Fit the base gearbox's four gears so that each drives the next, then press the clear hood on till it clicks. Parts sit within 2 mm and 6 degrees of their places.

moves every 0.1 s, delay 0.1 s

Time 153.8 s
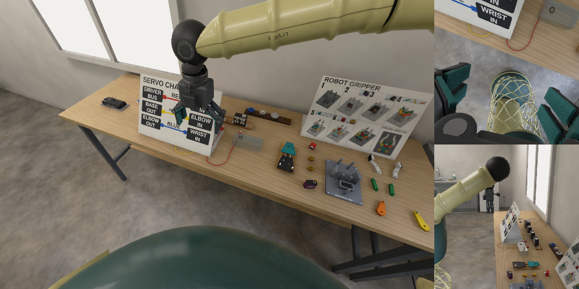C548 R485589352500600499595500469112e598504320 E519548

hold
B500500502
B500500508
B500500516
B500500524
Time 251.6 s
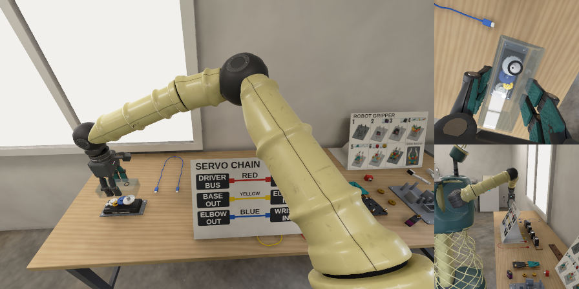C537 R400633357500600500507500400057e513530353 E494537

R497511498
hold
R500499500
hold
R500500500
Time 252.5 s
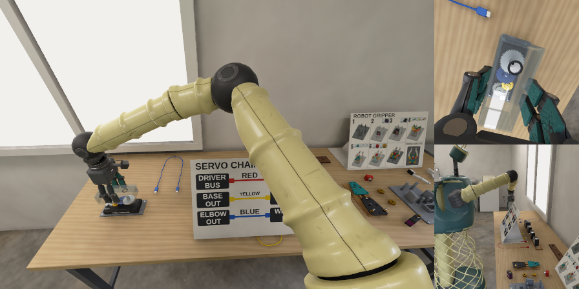C537 R399641356501600498506498400057e509534354 E494537

R500519499500500500500
R501514500
R500507500
hold
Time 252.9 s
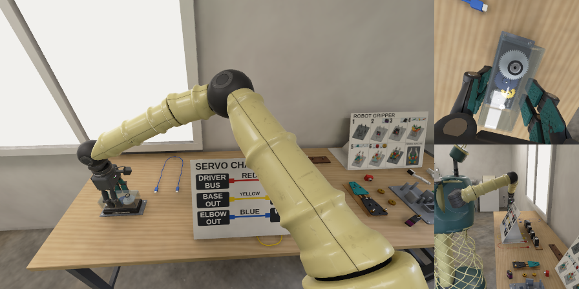C537 R399648356501600498506498400057e507538354 E494537

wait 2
R500500499
R500501499
R499503499
R500505500
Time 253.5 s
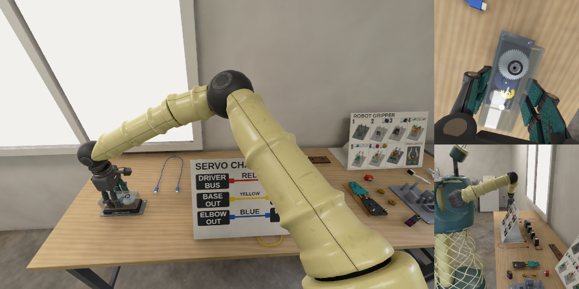C537 R398648356501600498506498400057e507538354 E494537

R500507500
R500508500
R500507500
R500506500
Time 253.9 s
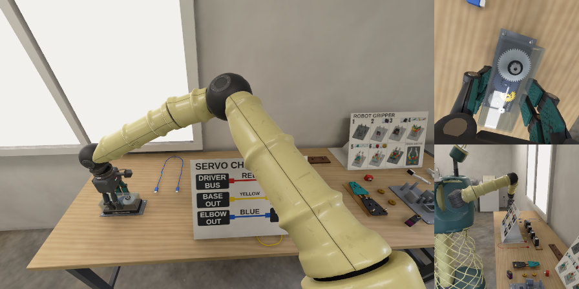C537 R398651356501600498506498400057e506540355 E494537

R500506500
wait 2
R500504500
R500502499
R500499499
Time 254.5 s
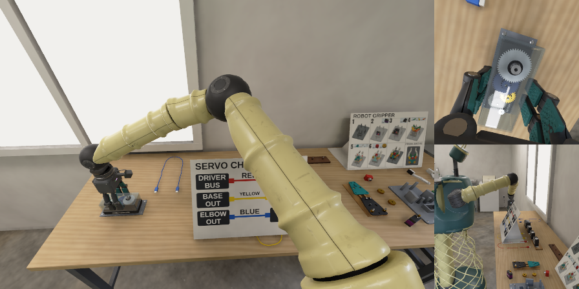C537 R398651356502600498506498400057e506540355 E494537

R500498499
R500497499
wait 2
R500498499
R500499499501500500521
hold
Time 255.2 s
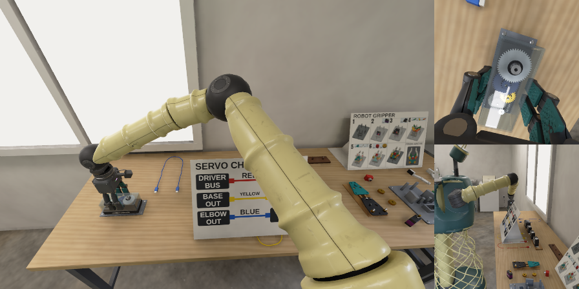C537 R398651355502600498506498400058e506540354 E494537

hold
R501500501
R501499501
R500492500
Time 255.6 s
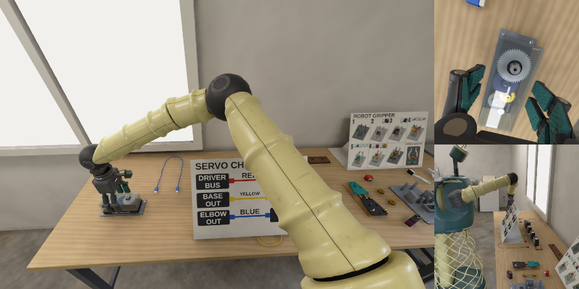C537 R398651356502600498506498400078e507539354 E494537

R500484499
R500475500
R500468500
R500465499
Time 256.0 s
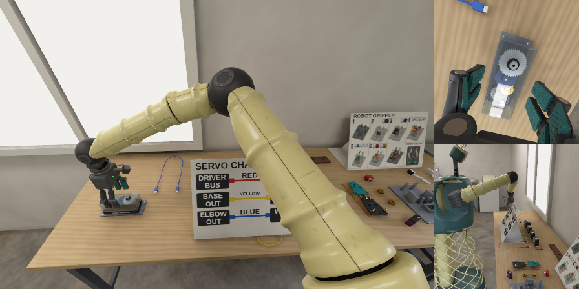C537 R399641356501600499506499400078e509534353 E494537

R499466499
R499473499
R500482500
R500492500
